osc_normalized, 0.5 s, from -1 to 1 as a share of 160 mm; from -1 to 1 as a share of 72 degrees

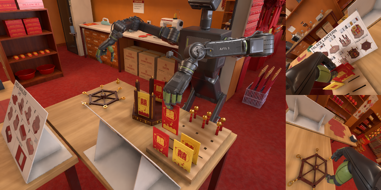R 522 -399 244, 1 1 -100, 86 -51 0, 52, tips 15 13 124, 24 81 126, 6 80 125, -10 40 66, -21 39 59. L 653 198 231, 1 0 -100, -100 2 -1, 0, tips 16 -41 124, 21 -54 126, 4 -55 126, -10 -40 66, -22 -39 60. Base. Camera 1169 531 626, -63 -59 -50, -68 73 0

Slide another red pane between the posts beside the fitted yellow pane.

[0.000, 0.000, 0.000, 0.000, 0.000, 0.000, -0.09, 0.000, 0.000, 0.000, 0.000, 0.000, 0.000, 0.000, 0.000, 0.000, 0.000, 0.000, 0.000, 0.000, 0.000, 0.000, -0.157, -0.422, 0.394, -0.001, -0.001, -0.137, 1.00, 0.000, 0.000, 0.000, 0.000, 0.000, 0.000, 0.000, 0.000, 0.000, 0.000, 0.000, 0.000, 0.000, 0.000, 0.000, 0.000, 0.000, 0.000]
